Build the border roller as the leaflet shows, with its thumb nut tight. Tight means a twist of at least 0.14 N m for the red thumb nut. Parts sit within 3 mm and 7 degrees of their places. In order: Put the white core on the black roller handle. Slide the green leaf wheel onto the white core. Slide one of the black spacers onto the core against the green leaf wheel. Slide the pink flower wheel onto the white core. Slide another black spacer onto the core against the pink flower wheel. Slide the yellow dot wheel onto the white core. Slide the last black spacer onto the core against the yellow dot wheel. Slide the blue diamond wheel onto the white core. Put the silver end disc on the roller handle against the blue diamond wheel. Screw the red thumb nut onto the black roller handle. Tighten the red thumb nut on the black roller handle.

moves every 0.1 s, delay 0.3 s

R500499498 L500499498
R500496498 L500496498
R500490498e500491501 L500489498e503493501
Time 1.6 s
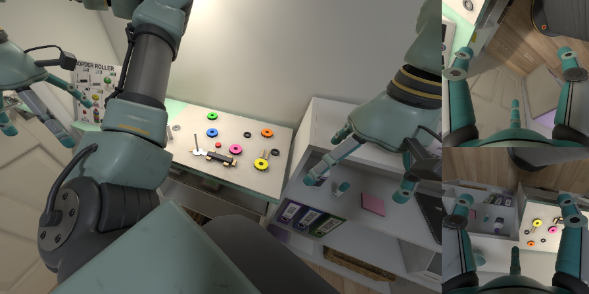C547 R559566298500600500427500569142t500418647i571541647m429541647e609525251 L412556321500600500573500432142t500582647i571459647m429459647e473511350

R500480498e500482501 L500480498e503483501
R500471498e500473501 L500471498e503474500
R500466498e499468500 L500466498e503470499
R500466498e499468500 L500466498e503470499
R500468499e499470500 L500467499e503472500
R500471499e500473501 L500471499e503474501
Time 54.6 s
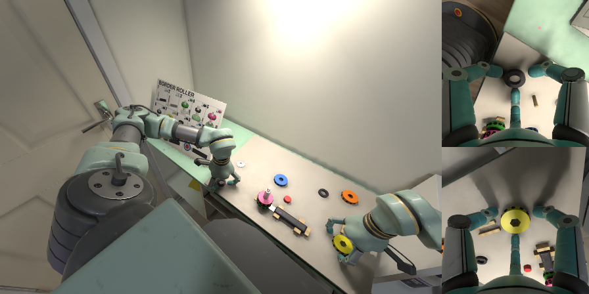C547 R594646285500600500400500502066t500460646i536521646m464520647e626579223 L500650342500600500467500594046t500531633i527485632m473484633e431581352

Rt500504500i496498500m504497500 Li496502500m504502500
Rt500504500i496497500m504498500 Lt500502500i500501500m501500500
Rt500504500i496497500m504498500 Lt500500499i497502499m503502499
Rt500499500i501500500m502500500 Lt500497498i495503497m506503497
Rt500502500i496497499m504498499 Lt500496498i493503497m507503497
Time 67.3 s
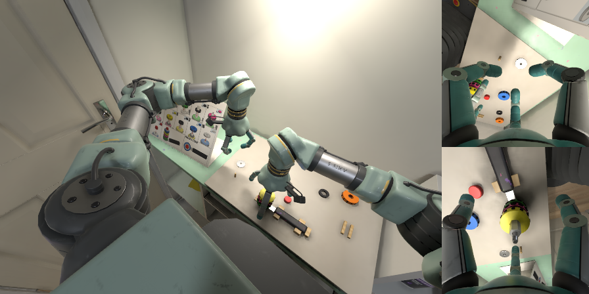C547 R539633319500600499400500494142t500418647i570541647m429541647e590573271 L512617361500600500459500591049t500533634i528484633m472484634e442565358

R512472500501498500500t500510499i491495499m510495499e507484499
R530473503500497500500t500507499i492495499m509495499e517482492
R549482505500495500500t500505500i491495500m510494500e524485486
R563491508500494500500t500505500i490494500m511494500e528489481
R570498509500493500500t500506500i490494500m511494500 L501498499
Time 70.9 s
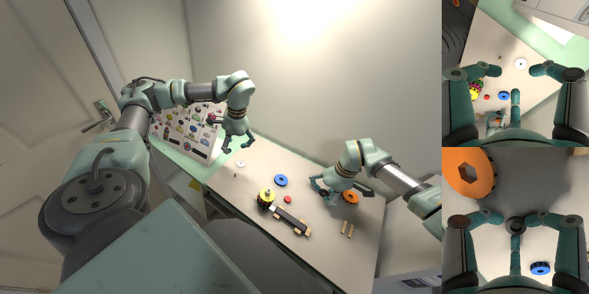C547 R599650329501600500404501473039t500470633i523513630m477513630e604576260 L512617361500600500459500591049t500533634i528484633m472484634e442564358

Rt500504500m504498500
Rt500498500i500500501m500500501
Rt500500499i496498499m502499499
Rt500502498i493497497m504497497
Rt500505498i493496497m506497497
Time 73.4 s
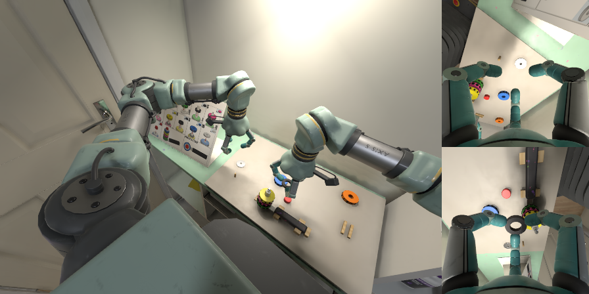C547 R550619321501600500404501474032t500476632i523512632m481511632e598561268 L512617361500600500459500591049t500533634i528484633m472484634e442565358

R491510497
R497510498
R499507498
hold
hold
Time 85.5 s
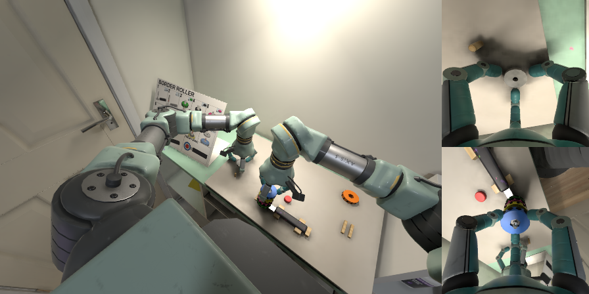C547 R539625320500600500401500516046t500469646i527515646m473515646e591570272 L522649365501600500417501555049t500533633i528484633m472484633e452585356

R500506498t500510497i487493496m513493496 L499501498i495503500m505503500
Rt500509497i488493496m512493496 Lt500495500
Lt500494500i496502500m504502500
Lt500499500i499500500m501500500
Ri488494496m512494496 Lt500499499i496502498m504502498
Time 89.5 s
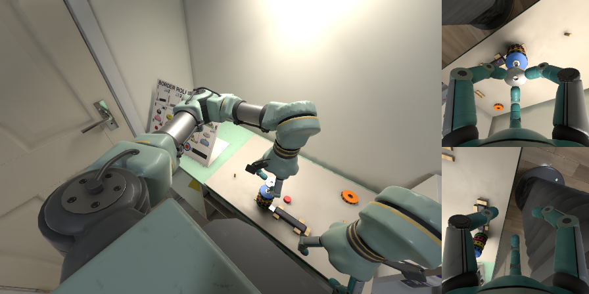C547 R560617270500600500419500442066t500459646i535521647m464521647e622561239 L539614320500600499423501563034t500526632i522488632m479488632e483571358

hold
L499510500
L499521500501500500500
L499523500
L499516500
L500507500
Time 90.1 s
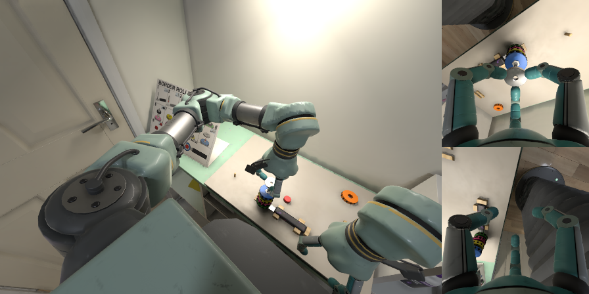C547 R560617270500600500419500442066t500459646i535521647m464521647e622561240 L539617320500600500423500563034t500526632i522488632m479488632e482573358

hold
hold
hold
L499501498500507500500
L499503498500516500500
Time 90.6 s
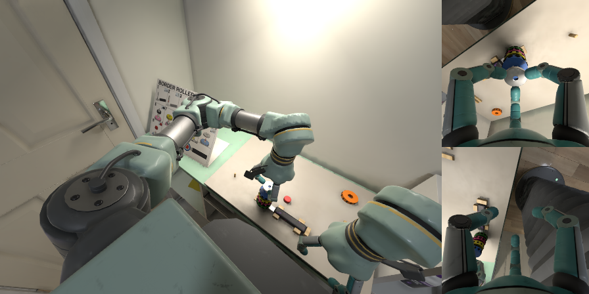C547 R560617270500600500419500442066t500459646i535521647m464521647e622561240 L539622320500600500423500563034t500526632i522488632m479488632e481575357

L499504498500531500500
L500504498500545500500
L500504499500554500500
L500504499500555500500
L499502499500541500500
hold
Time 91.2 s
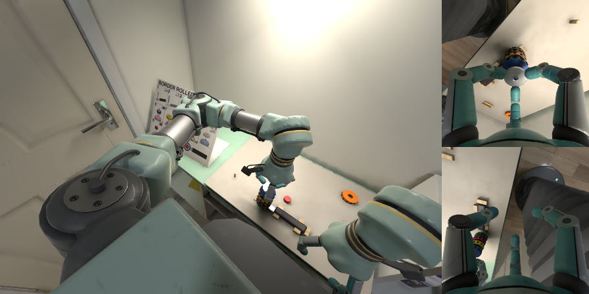C547 R560617270500600500419500442066t500459646i535521647m464521647e622561240 L539623320500600500450500586034t500526632i522488632m479488632e481572358

hold
hold
hold
hold
L500502499500500500500
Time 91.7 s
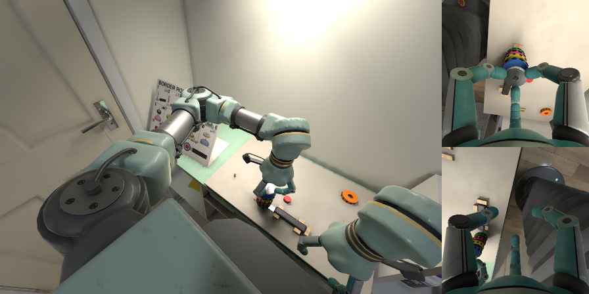C547 R560617270500600500419500442066t500459646i535521647m464521647e622561240 L539624320500600500491500600034t500526632i522488632m479488632e481570359

L500505499
L500507499t500495497i493502497m505504497
L500506499
L499504499
hold
hold
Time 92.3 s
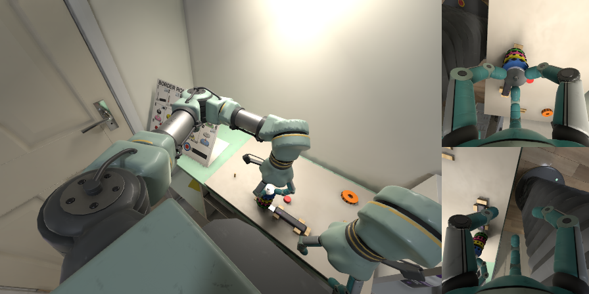C547 R560617270500600500419500442066t500459646i535521647m464521647e622561240 L539626320500600500491500600034t500525632i521488632m479488632e481570359

Lt500497498i496502498m505503497
L501497499500501500500t500499499i499501499m502501499
L506486499500508500500t500501500i501500500m499500500
L515475500500518500500t500502500i502499500m498499500
L534476502500534500500t500504500i503498500m496498500
L551488504500548500500t500506501i505497501m494496501
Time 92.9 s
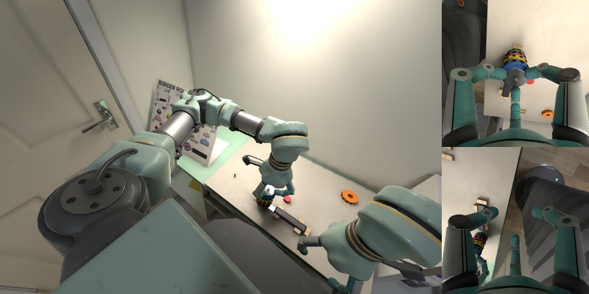C547 R560617270500600500419500442066t500459646i535521647m464521647e622561240 L539627320500600500492500600034t500525631i521487632m479488632e480571359

L556511504500557500500
L551530503500558500500t500503501i503498501
L535542502500549499500
R499499499 L520543501501537499500
L507535500501523499500i501500500
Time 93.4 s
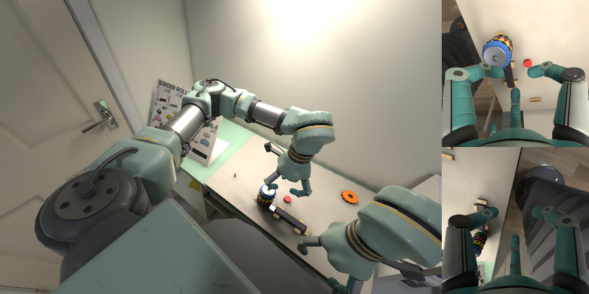C547 R560617270500600500419500442066t500459646i535521647m464521647e622561240 L555623321499600499545501589046t500532632i526484633m473484633e495563355

L501523499
L499512499500504499500
hold
hold
hold
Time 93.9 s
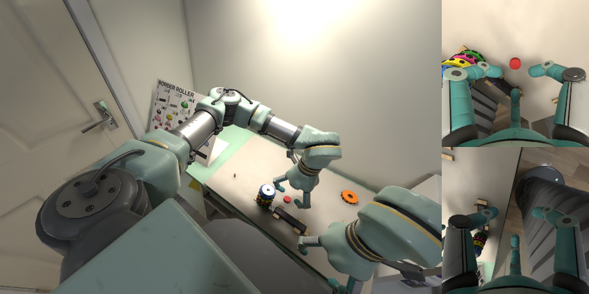C547 R560617270500600500419500442066t500459646i535521647m464521647e622561240 L562637322499600500578501563048t500532633i528484633m472484633e500568353

hold
L499507501t500496500i497502500m503502500
L499516502t500498500i498501499m502501499
L499524502t500497498i495503497m505503497
L499525501t500502501i499500500m501500500
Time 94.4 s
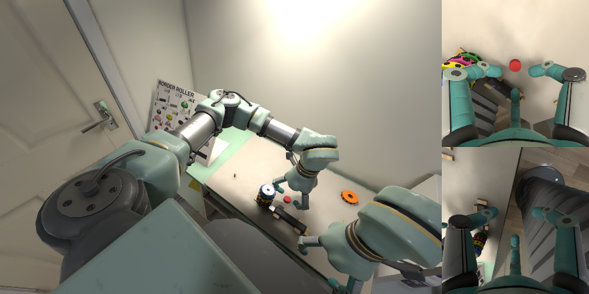C547 R560617270500600500419500442066t500459646i535521647m464521647e622561240 L562639322500600500578500563048t500532633i528484633m472484633e499569353

L499521500t500501500i497502499m503502499
L499515499t500500501i500500501m500500501
L499509499t500500499i499501500m501501500
Lt500498499i497502499m503502499
Lt500498500i501500501m499500501
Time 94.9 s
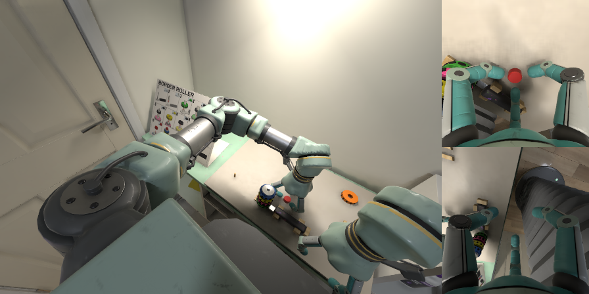C547 R560617270500600500419500442066t500459646i535521647m464521647e622561240 L562647323500600500578501563041t500531633i524486632m476486632e499574352

Li501499501m499499501
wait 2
Lt500495500i496502500m504502500
hold
Lt500495500i496503500m504503500
Lt500497500i496503500m504503500
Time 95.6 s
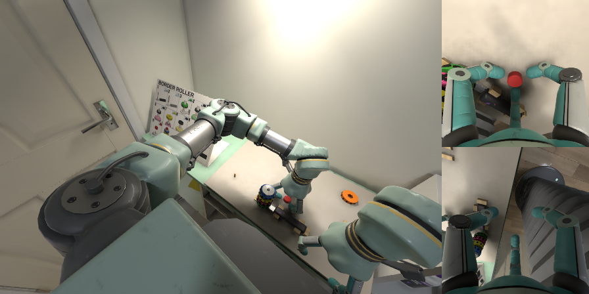C547 R560617270500600500419500442066t500459646i535521647m464521647e622561240 L562649323500600500578500563039t500528633i524486633m476486633e499576352

Lt500497500i496502500m504503500
Lt500497500i496502500m504502500
Lt500497500i496502500m505502500
Lt500496500i499500500m501500500
Lt500498498i495503497m505503497
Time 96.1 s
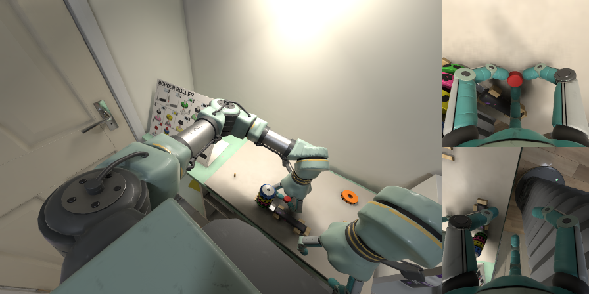C547 R560617270500600500419500442066t500459646i535521647m464521647e622561240 L562649323500600500578500563026t500522633i518490633m482490633e499576352

Lt500495496i490506493m510506493
Lt500492494i486508490m514508490
Lm512507491
hold
hold
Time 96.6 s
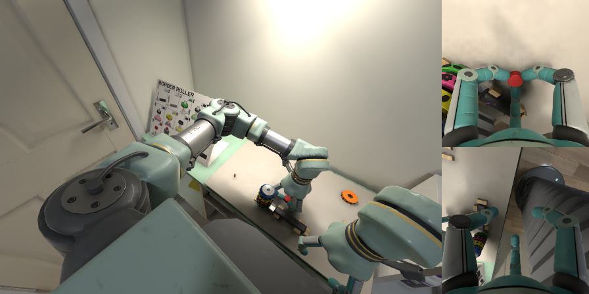C547 R560617270500600500419500442066t500459646i535521647m464521647e622561240 L562649323500600500578500563021t500519632i516491632m485492632e499576352

L499495499
L499489499
L499479500500497500500
L499469500500493500500
L498459500500487500500
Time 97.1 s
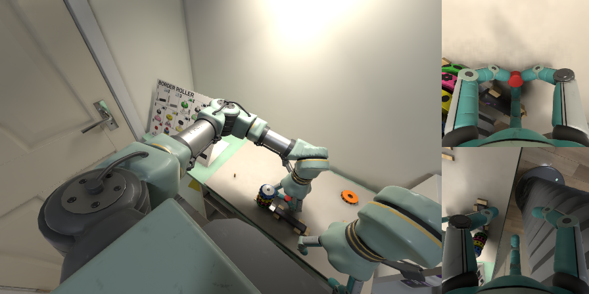C547 R560617270500600500419500442066t500459646i535521647m464521647e622561240 L561649323500600500578500563020t500519631i515491632m485492632e499575352

L496452499500482500500
L489452498500479500500
L481454496500478500500
L474458495500477500500
L470460495500477500500
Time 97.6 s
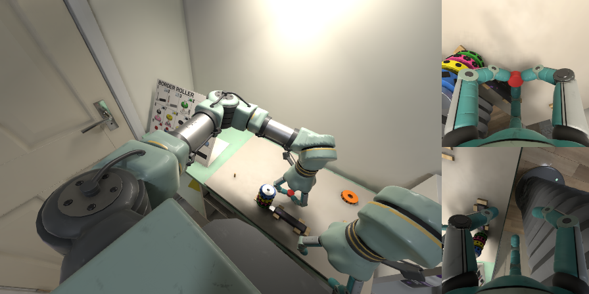C547 R560617270500600500419500442066t500459646i535521647m464521647e622561240 L561635323500600500568500574020t500519631i515491632m485492632e498567354

L466463495500477501500
L462465494500477501500
L462472494500479501500i488507491m513505491
L464480494500482500500
L474492496500487500500
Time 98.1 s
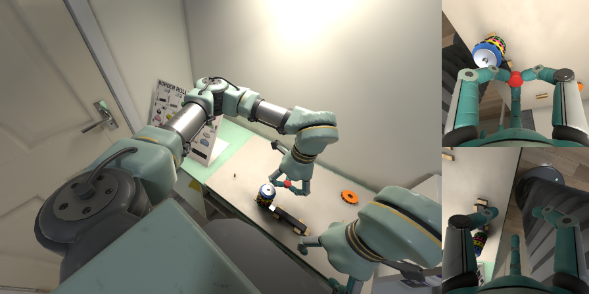C547 R560617270500600500419500442066t500459646i535521647m464521647e622561240 L550619321500600500541500591020t500519631i515491632m485492632e489560358

L484502497
L493509498500496501500
L497510498
L499507499
L500503499
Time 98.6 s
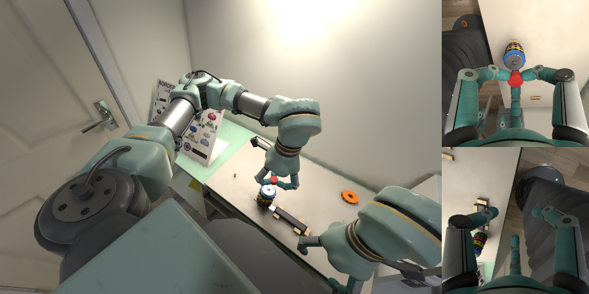C547 R560617270500600500419500442066t500459646i535521647m464521647e622561240 L539614320501600500522500598020t500519631i515491632m485492632e482560360

hold
hold
hold
L499508499
L499516500
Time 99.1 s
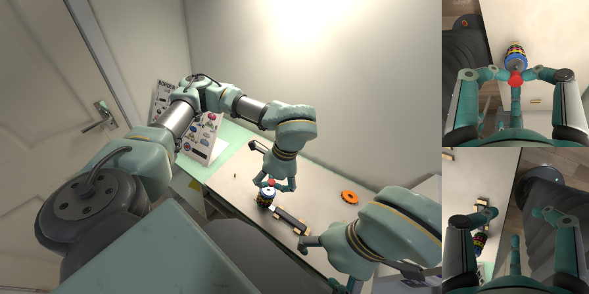C547 R560617270500600500419500442066t500459646i535521647m464521647e622561240 L539617320500600500521500598020t500519631i515491632m485492632e481561360

L499517500
L499512500
L499506499
hold
hold
hold
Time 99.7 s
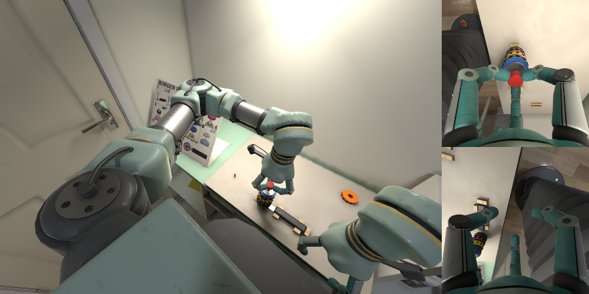C547 R560617270500600500419500442066t500459646i535521647m464521647e622561240 L539622320500600500521500598020t500519631i515491632m485492632e481565359

L500501499500507500500
L500503499500516499500
L500504499500530499500
L500504499500543500500
L499504498500552500500
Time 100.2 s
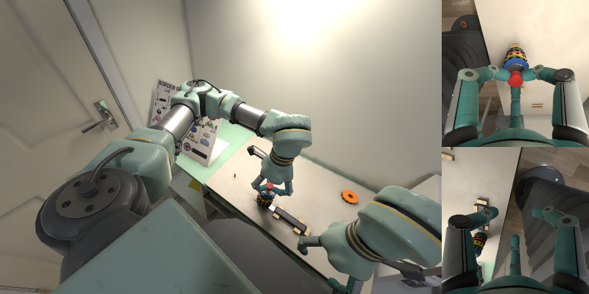C547 R560617270500600500419500442066t500459646i535521647m464521647e622561240 L539623320500600500524500597020t500519631i515491632m485492632e481565359

L499504498500553500500
L499503499500539500500
L499501499500522500500
hold
hold
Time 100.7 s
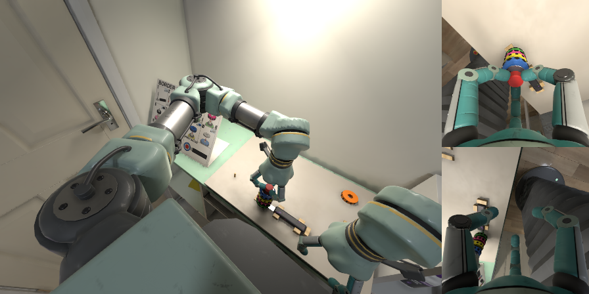C547 R560617270500600500419500442066t500459646i535521647m464521647e622561240 L539625320500600500575500566020t500519631i516491632m485492632e481561360

Lt500493497i488508491
hold
L500500499500513500500
L499500499501535500500
L499500500501557500500
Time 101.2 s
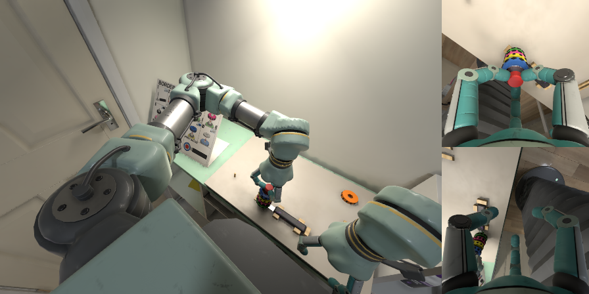C547 R560617270500600500419500442066t500459646i535521647m464521647e622561240 L539625320500600500583500556020t500519631i516491632m485492632e481560360

L499500500501570500500
L500500500500575500500
L500500499500577500500
L500499500500577500500
L500499499500577500500
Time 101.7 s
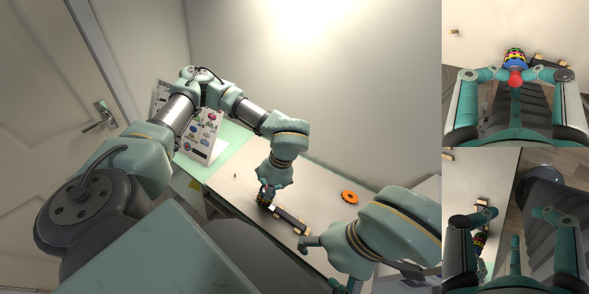C547 R560617270500600500419500442066t500459646i535521647m464521647e622561240 L539625320500600500599500488020t500519631i516491632m485492631e482554360

L499499499500577500500
L500500499501578500500
L500500499501578500500
L500500499501578500500
L500500499500577500500
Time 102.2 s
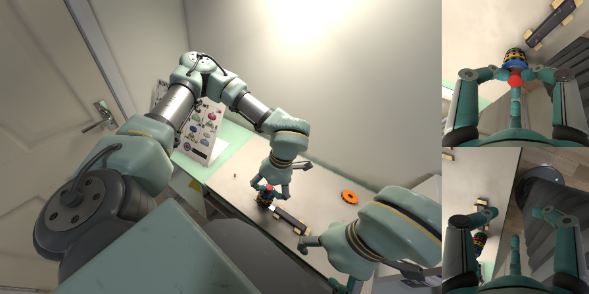C547 R560617270500600500419500442066t500459646i535521647m464521647e622561240 L539625320500600500547499412020t500519632i516491632m485492632e483547359

L500500499500577500500
L500500499500577500500
L500500498500578500500
L500500498500578500500
L500500498500578500500
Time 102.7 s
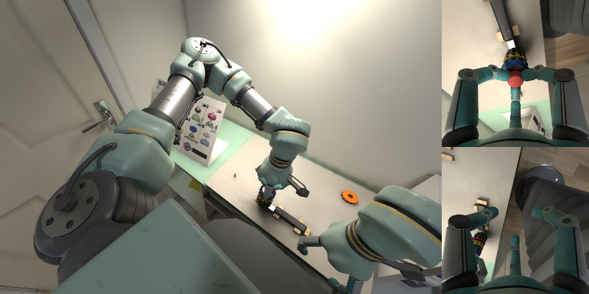C547 R560617270500600500419500442066t500459646i535521647m464521647e622561240 L539625320500600500444500417020t500519632i516491632m485492631e485540358

L500500498500565500500
L500500498500542500500
hold
hold
L499499499
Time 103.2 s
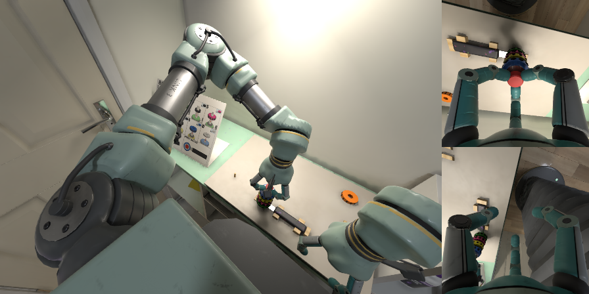C547 R560617270500600500419500442066t500459646i535521647m464521647e622561240 L539625320500600500400500509020t500519632i516491632m485492631e488532355

hold
hold
L499499499500497500500t500495497i490506493m510504494
L499499499500490499500t500498499i496502498m504501498
L499499498500470499500t500501500i501500500m499500500
L499498498500448500500t500502500i502499500m498499500
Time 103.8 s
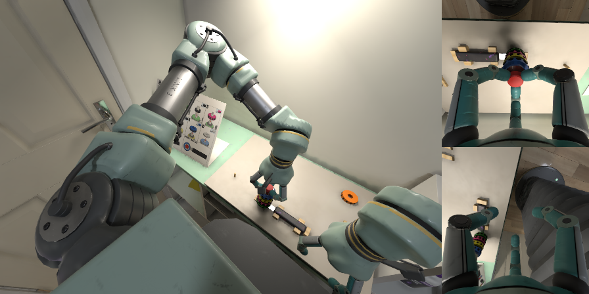C547 R560617270500600500419500442066t500459646i535521647m464521647e622561240 L539625320500600500401500515020t500519632i516492632m485492631e488532355

L499498498500431500500t500503500i502498500m497499500
L499498499500423500500t500504501i503498500m496498500
L499497499500420500500t500504500i505496500m495497500
L499497499500420500500t500503500i504497500
L499497499500419500500t500502500i502498500
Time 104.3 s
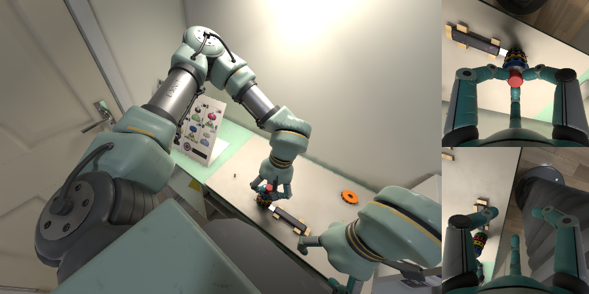C547 R560617270500600500419500442066t500459646i535521647m464521647e622561240 L539625320500600500409500459026t500522632i518490632m482490632e487536357

L500498499500420500500
L500499499500419500500
L500499499500419500500
L499499499500419500500
L499499499500420500500
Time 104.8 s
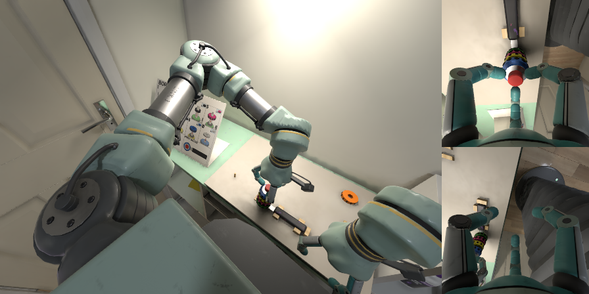C547 R560617270500600500419500442066t500459646i535521647m464521647e622561240 L539624320500600500497500400035t500526632i522487632m478488632e484544358

L499499499500420500500
L499499499500420500500
L500499499500419500500
L500499499500419500500
L500499498500419500500
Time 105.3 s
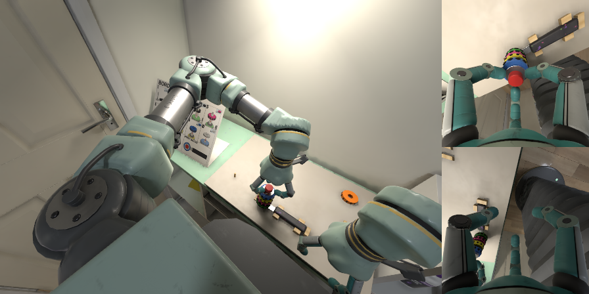C547 R560617270500600500419500442066t500459646i535521647m464521647e622561240 L539624320500600500589500454035t500526632i522487632m478488632e482552360

L499499499500420500500
L499499499500420500500
L499499499500420500500
L500499499500419500500
L500499498500419500500
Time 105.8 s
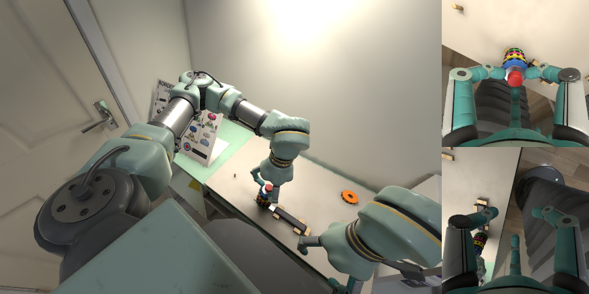C547 R560617270500600500419500442066t500459646i535521647m464521647e622561240 L539624320501600500580500560035t500526632i522487632m478487632e481562360

L500499498500419500500
L499499498500420500500
L499499499499420500500
L500499499499424500500
L500499499500444500500
